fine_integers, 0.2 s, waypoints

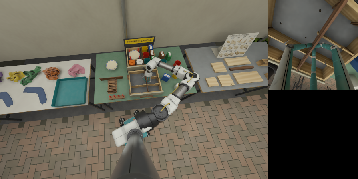R 430 -391 72, -5 5 -100, -33 -94 -3, 1, tips 0 -8 198, 4 5 197, -4 5 198. Base. Camera 44 -36 1081, 32 -15 -93, -44 -90 0
43041,-39083,7246,-30567,5162,831,125,0,-847,19780,376,514,19725,-377,498,19762,0,0,0

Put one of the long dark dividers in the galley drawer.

42768,-38992,6825,-30515,5164,571,1050,0,729,19178,-1124,-686,18925,1252,-726,18846,-6,8,6
